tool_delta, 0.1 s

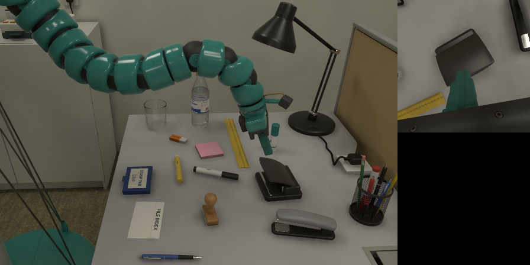R 187 520 785, 37 93 -5, -15 0 -99, 0. Camera 1396, 0 51 86, 100 -1 0

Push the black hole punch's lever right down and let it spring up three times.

R501501507500500500501
